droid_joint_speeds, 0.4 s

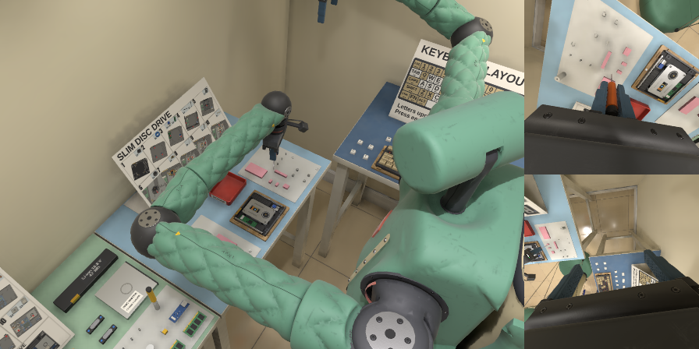R joints -27 88 54 105 95 -116 14, 543 -718 1225, 0 0 -100, 0 -100 0, 110. L joints 80 -3 -90 100 -100 91 110, 542 -324 925, 0 -1 -100, -14 99 -1, 16. Torso joints 671. Camera 174 535 1978, 27 -57 -78, -90 -44 0

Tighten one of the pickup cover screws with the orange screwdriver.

[0.00, 0.00, 0.00, 0.00, 0.00, 0.00, 0.00, 0.00, 0.00, 0.23, -0.04, 0.38, -0.01, -0.01, -0.16, 0.92, 0.000]
